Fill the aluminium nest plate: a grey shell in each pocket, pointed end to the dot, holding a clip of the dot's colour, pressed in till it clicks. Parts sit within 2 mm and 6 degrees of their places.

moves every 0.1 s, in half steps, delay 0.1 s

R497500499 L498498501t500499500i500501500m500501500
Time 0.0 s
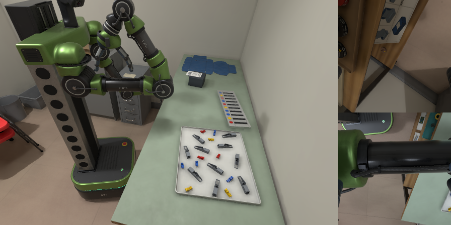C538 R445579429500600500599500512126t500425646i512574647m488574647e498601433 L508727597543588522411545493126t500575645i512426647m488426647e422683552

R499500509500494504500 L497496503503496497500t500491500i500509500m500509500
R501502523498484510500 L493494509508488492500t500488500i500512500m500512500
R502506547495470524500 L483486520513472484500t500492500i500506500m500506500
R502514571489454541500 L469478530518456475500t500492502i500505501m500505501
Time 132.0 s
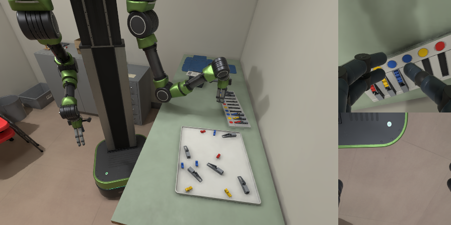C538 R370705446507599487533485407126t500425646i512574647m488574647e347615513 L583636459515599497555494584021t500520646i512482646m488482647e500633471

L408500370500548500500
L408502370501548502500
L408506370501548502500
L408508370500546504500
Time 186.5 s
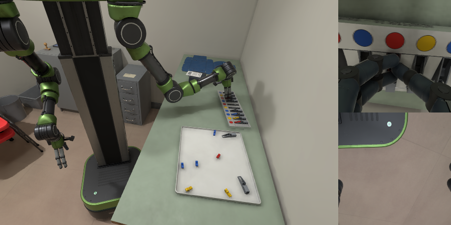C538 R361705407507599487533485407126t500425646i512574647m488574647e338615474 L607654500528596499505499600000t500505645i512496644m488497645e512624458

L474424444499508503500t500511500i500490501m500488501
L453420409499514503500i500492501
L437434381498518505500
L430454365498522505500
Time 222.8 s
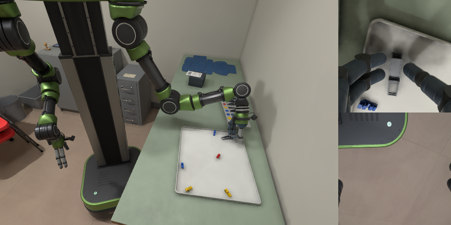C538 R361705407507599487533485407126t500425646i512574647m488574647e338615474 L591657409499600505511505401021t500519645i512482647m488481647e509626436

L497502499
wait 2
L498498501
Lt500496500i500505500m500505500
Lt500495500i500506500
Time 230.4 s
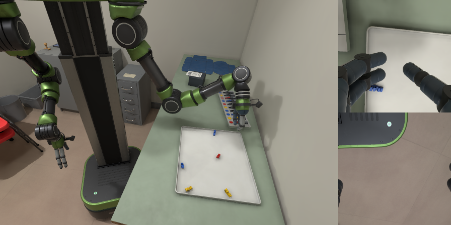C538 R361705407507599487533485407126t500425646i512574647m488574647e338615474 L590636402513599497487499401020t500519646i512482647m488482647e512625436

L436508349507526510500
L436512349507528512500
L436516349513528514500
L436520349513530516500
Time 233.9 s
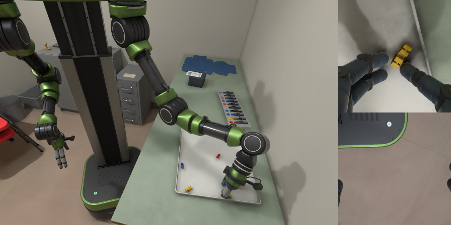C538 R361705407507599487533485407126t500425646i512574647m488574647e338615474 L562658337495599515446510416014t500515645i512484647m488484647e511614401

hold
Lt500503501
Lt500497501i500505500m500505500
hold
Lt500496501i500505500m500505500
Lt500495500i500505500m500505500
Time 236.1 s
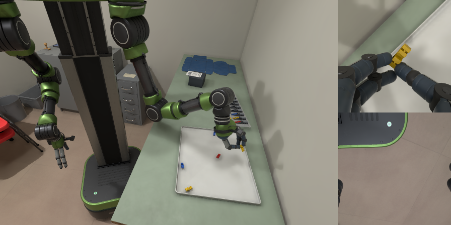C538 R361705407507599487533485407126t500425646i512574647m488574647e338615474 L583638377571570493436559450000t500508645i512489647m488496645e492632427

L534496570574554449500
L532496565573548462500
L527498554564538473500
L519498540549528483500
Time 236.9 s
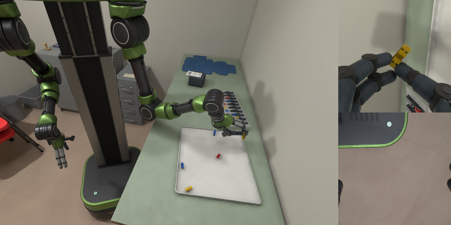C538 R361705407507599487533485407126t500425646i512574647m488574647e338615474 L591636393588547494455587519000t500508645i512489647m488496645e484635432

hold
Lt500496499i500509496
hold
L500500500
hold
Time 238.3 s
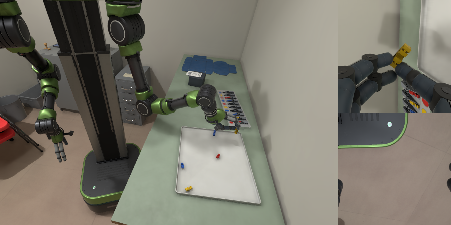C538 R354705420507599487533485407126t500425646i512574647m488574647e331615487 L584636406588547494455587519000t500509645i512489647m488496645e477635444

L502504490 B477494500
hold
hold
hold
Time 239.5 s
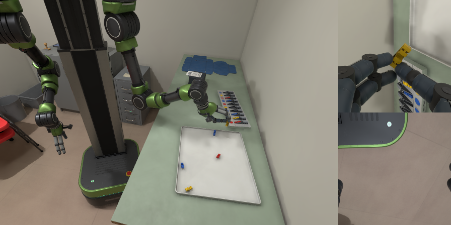C538 R348705430507599487533485407126t500425646i512574647m488574647e325615497 L579637415588547493455587520000t500509645i512489647m488496645e472635454

L537498571513510505500
L553500599523524508500
L564504621533536512500
L568508630539542516500
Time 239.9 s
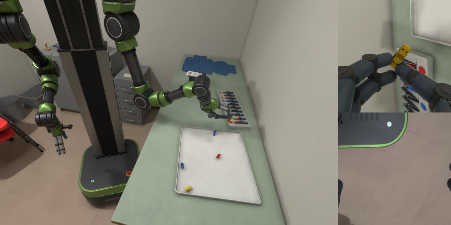C538 R348705430507599487533485407126t500425646i512574647m488574647e325615496 L584636425586550491454584528000t500509645i512489647m488496645e474634455

L569510632545544520500
L568512630550544525500
L567516628551546528500
L566522624548546527500
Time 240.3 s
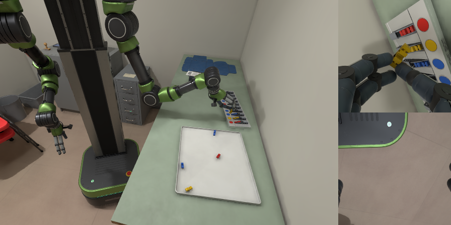C538 R348705430507599487533485407126t500425646i512574647m488574647e326615497 L596639447577562484457569558000t500509645i512489647m488496645e485631459

L560530616543542519500
L551536600536536509500
L535538572525524502500
L521534543
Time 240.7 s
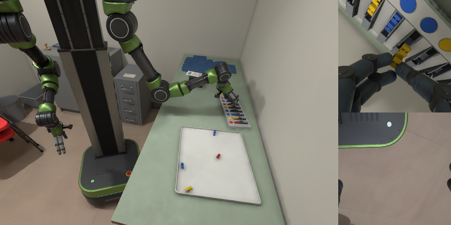C538 R349705430507599487533485407126t500425646i512574647m488574647e326615497 L606644467564575484467546583000t500509645i512489647m488496645e496626464

L508522518
hold
hold
hold
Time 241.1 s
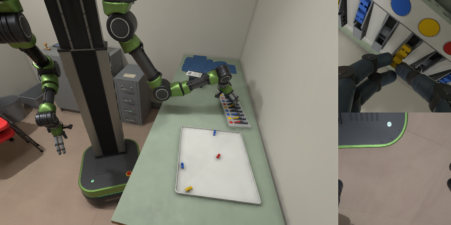C538 R348705430507599487533485407126t500425646i512574647m488574647e326615497 L609649472563576485472541587000t500509645i512489647m488496645e497626466

hold
L496500506487504499500
L493502509473508498500
L494506511475508498500
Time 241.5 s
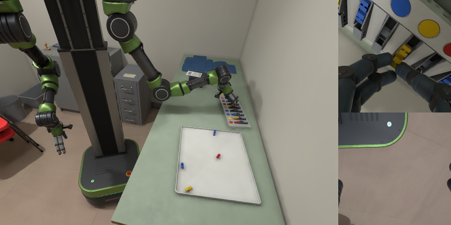C538 R348705430507599487533485407126t500425646i512574647m488574647e326615497 L609649473563575481473544586000t500509645i512489647m488496645e497626466

L496510506484504498500
L496512502493502499500
L498512501496502500500
L498508501
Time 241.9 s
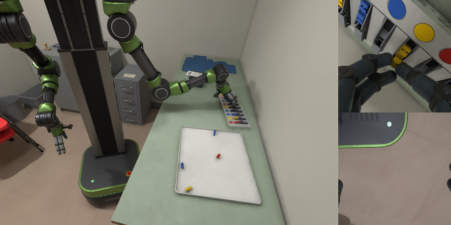C538 R348705430507599487533485407126t500425646i512574647m488574647e326615497 L608651474563573472476552582000t500509645i512489647m488496645e495627469

L499506503
L498502505503498501500
L498502505507496501500
L497500499518490501500
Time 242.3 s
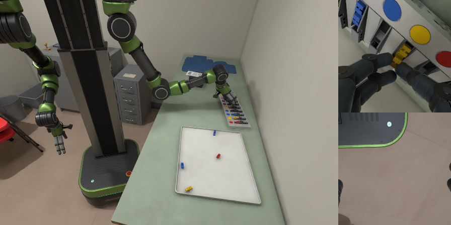C538 R348705430507599487533485407126t500425646i512574647m488574647e326615497 L608652474563573472475552582000t500509645i512489647m488496645e495627469

L498500494525486502500
L502500490528486514500
L507500491523488529500
L510500493517494541500
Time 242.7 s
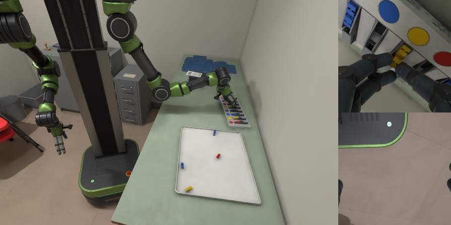C538 R348705430507599487533485407126t500425646i512574647m488574647e326615497 L608653474561578487467540586000t500509646i512489647m488496645e496626466

L509500496510498544500
L506500498505500533500
hold
L497498499t500495498i500507498
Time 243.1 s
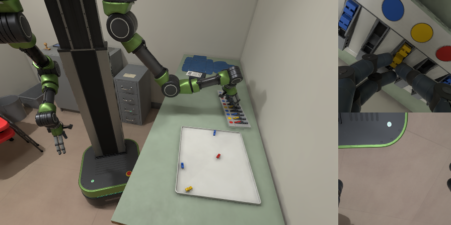C538 R349705430507599487533485407126t500425646i512574647m488574647e326615497 L610653473542590493459526587000t500509646i512489647m488496645e509618464

hold
hold
Lt500496498i500506498
Lt500499499i500502499
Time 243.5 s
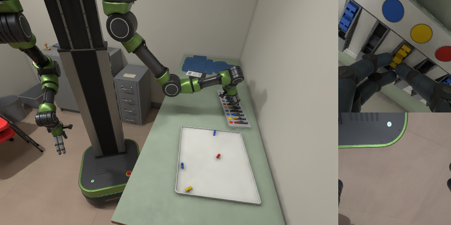C538 R348705430507599487533485407126t500425646i512574647m488574647e326615497 L610653473541591493458526587000t500509645i512489647m488496645e510617464

Lt500501500i500499500m500499500
Lt500502500i500498500m500497500
Lt500504500i500497499m500496500
Lt500505500i500496499m500495500
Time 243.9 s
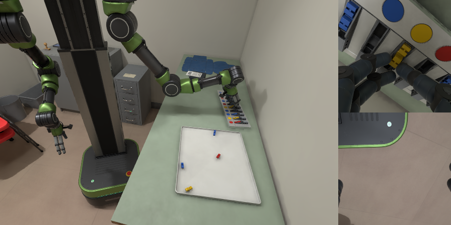C538 R348705430507599487533485407126t500425646i512574647m488574647e326615497 L610653473541591493458526587003t500511645i512487648m488495645e510617464

Lt500505500i500496499m500493501
Li500498500m500493501
L497496499m500495501
L496488500503508503500i500501500m500497501
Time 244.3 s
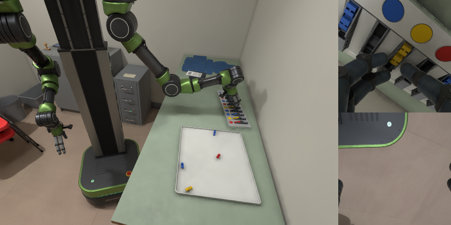C538 R348705430507599487533485407126t500425646i512574647m488574647e326615497 L610653473541591493458526587013t500516645i512484647m488487646e510617464

L496480500509518505500m500498501
L493480499514530507500
L489486500519538509500
L487492499522544510500
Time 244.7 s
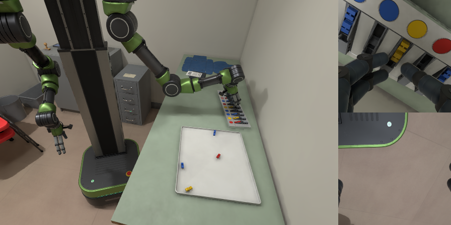C538 R348705430507599487533485407126t500425646i512574647m488574647e326615497 L609651473537592493468520593014t500516645i512484647m488485647e510617464

L487496499524548511500
L487496499524548511500
L487496499524546510500
L491496499517532508500
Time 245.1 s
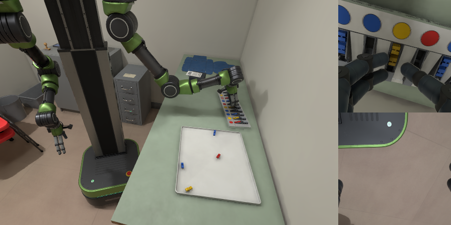C538 R348705430507599487533485407126t500425646i512574647m488574647e326615497 L607650473529596497494505600014t500516645i512484647m488485647e509618462

hold
L496498502503506501500
L498498501
hold
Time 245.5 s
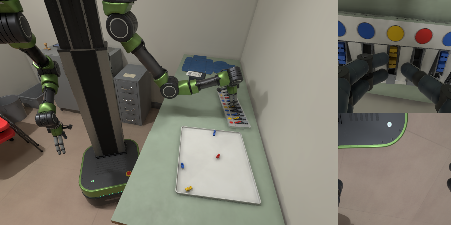C538 R348705430507599487533485407126t500425646i512574647m488574647e326615497 L606650473526596499505500600014t500516645i512484647m488485647e507619462

hold
L496498502t500495500i500505500m500505500
hold
L496506502t500495500i500505500m500505500
L498512501t500495500i500505500m500505500
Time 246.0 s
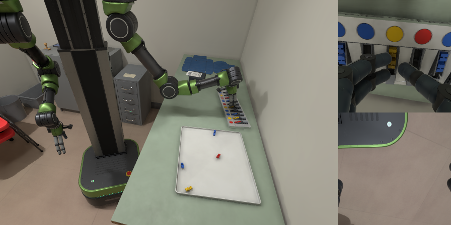C538 R348705430507599487533485407126t500425646i512574647m488574647e326615497 L606650473527596499505500600007t500512645i512488647m488489647e507620462

L498520501t500495500i500505500m500505500
L498522501t500495500i500505500m500505500
L498524501t500499499i500501499m500501499
L497524499t500496498i500503499m500504499
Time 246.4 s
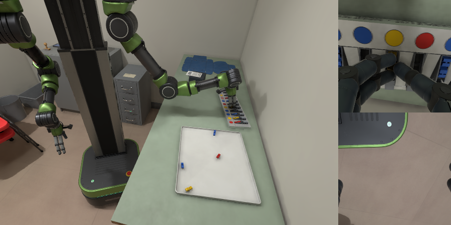C538 R348705430507599487533485407126t500425646i512574647m488574647e326615497 L606653473527596499505500600000t500507645i512494646m488495646e506620462

L498526501t500494497i500504498m500504498
Li500503500m500503500
Lm500502500
hold
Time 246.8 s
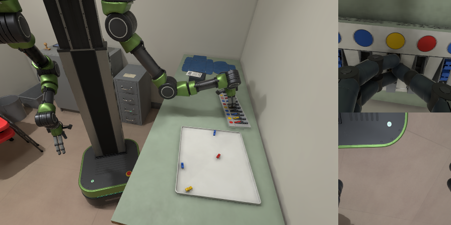C538 R348705430507599487533485407126t500425646i512574647m488574647e325615496 L606654473528596499505500600000t500505644i512497644m488498644e506620462

L499520503
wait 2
L499502503t500497499i500500501m500500501
L497480499t500502500i500495502m500495502
L484448478499506503500t500509501i500490502m500489502
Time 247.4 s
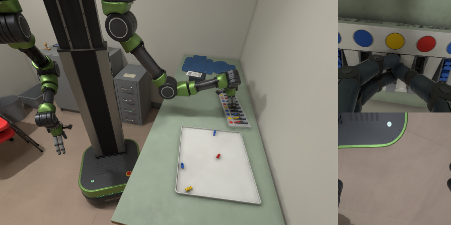C538 R348705430507599487533485407126t500425646i512574647m488574647e325615496 L605654473527596499505500600000t500506644i512497645m488497645e506620462

L464420452499512503500t500511501i500489501m500489501
L437418418499518503500
L418432394500524504500i500495501
L408454380498528505500t500501500
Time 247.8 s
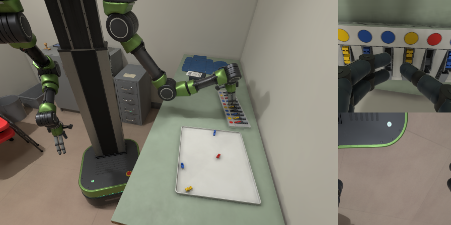C538 R349705430507599487533485407126t500425646i512574647m488574647e326615497 L599643464526597496512501599013t500516645i512486646m488486646e505621460

L406466375498530505500
L404478371497534503500
L402482370498538501500
L402488370499540498500
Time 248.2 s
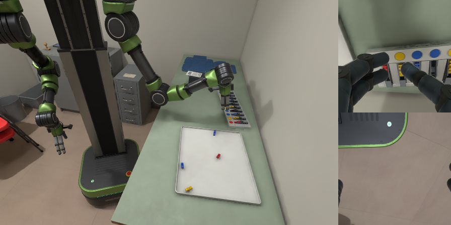C538 R348705430507599487533485407126t500425646i512574647m488574647e325615496 L584637443523597491529501596014t500516645i512485647m488485646e496626453

L402490370499542498500
L402494372499542498500
L402498372499544498500
L402502372500542500500
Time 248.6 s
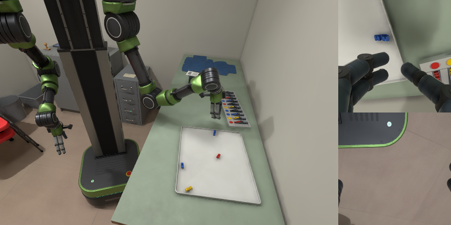C538 R348705430507599487533485407126t500425646i512574647m488574647e325615496 L568636421522597486551501586014t500516645i512485647m488485646e485630448

L404506371498542501500
L404510371500540504500
L404512371498540505500
L405516373499538509500
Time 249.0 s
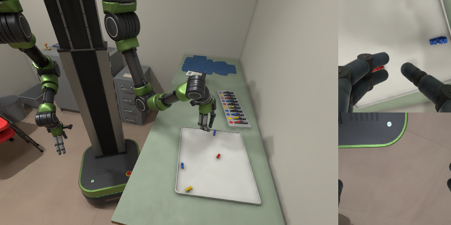C538 R348705430507599487533485407126t500425646i512574647m488574647e325615496 L552637399517597482570501571014t500516645i512485647m488485646e477632444

L405522373499538509500
L406528375503534512500
L408536376504532514500
L417544387507526517500
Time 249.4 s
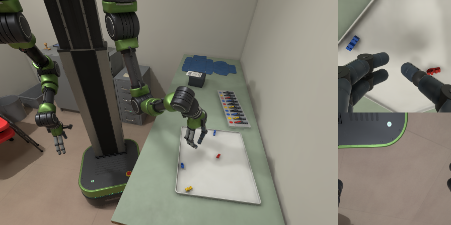C538 R348705430507599487533485407126t500425646i512574647m488574647e325615496 L536641377508598480584504554014t500516645i512485647m488485646e473631438

L429550404507520517500
L450546434505512513500
L471540462503506507500
L487524484
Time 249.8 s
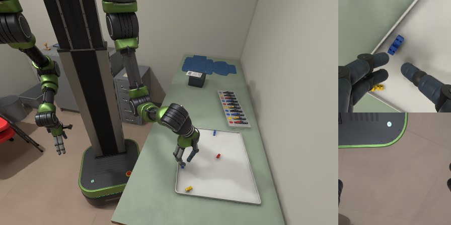C538 R348705430507599487533485407126t500425646i512574647m488574647e325615496 L524649361498599484589509545014t500516645i512485647m488485646e471629431

hold
hold
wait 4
L500498504
hold
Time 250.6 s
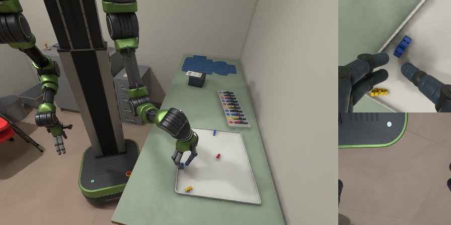C538 R348705430507599487533485407126t500425646i512574647m488574647e325615496 L523652360497599484589510545014t500516645i512485647m488485646e471629430

hold
hold
hold
L488496503503508501500t500508500i500492500m500491500
L476490504505514502500t500517500i500483500m500483500
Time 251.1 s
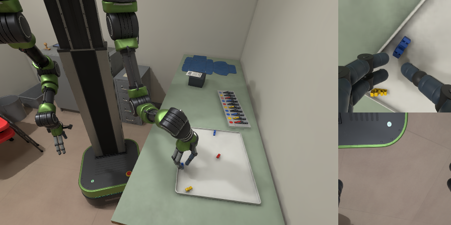C538 R348705430507599487533485407126t500425646i512574647m488574647e325615496 L523652360497599484589510545014t500516645i512485647m488485646e471629430

L461486506505522502500t500524500i500476500m500476500
L454484509507528501500t500527500i500473500m500473500
L447488509508532503500t500527500i500472500m500472500
L445492508510534502500t500527500i500473500m500471500
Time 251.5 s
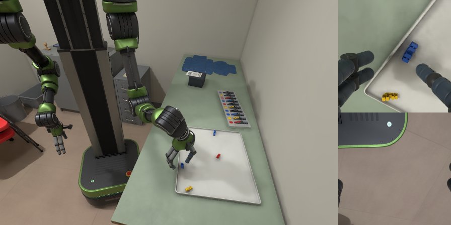C538 R348705430507599487533485407126t500425646i512574647m488574647e325615496 L518650361494599488593509535060t500539646i512463647m488463647e469629431

L445498508510532502500t500526500i500476500m500473500
L447502507510532502500t500517500i500486500
L452506510508528503500t500510499i500489499m500490499
L460508508508524503500i500494499
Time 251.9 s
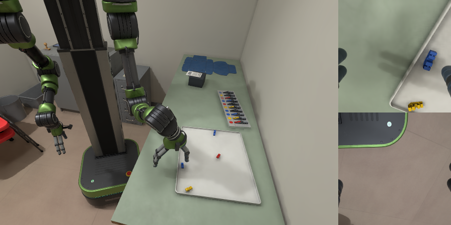C538 R348705430507599487533485407126t500425646i512574647m488574647e325615496 L509649362492600495598509517124t500571646i512432648m488429647e466631433

L474514505
L486520502503508501500
L494524502
L499520503
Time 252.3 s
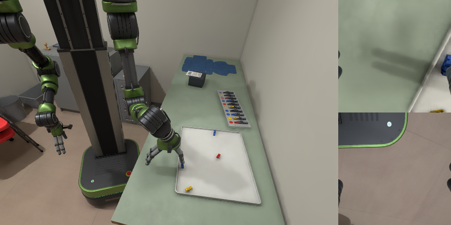C538 R348705430507599487533485407126t500425646i512574647m488574647e325615496 L504652363490600499599510507126t500575646i512426647m488426647e464632435

L501514502
hold
L508504499
L516504497
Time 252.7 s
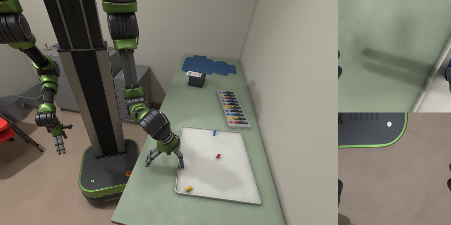C538 R348705430507599487533485407126t500425646i512574647m488574647e325615496 L504654363490600500599510506126t500575645i512426647m488426647e463632436

L524502494
L524502494
L517496495
L508488499
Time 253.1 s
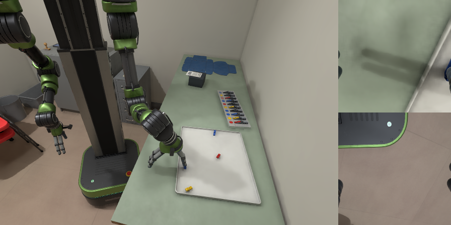C538 R348705430507599487533485407126t500425646i512574647m488574647e325615496 L507655362490600500599510507126t500575645i512426647m488426647e464632435

L503476501
L501468502
L501472502
hold
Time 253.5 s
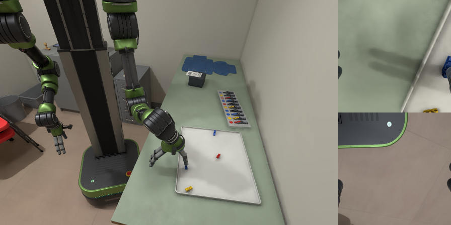C538 R348705430507599487533485407126t500425646i512574647m488574647e325615496 L508652362490599500599510506126t500575645i512426647m488426647e465631433

hold
hold
hold
L504496500498496501500t500491500i500508500m500509500
L511496500497492499500t500488500i500512500m500512500
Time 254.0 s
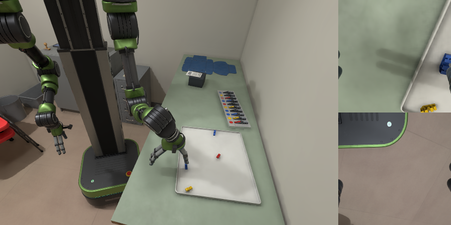C538 R348705430507599487533485407126t500425646i512574647m488574647e325615496 L508650362490599500599510506126t500575645i512426647m488426647e466631432

L519494498496488500500t500489500i500511500m500511500
L523494499495486498500t500489499i500510499m500511499
L527492497495482498500t500489500i500511500m500511500
L530494498495480498500t500489500i500511500m500512500
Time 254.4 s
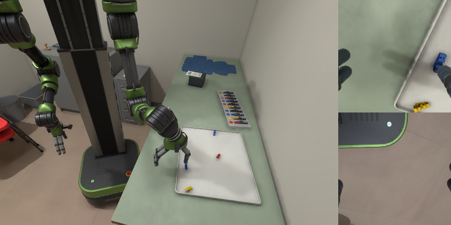C538 R348705430507599487533485407126t500425646i512574647m488574647e325615496 L511649362490599497599510512105t500562646i512440647m488440647e467630432

L532496497495480498500t500488500i500512500m500512500
L534498499495480498500t500488500i500511500m500512500
L533500497493480499500t500488500i500511500m500512500
L535502496493478499500t500488500i500512500m500512500
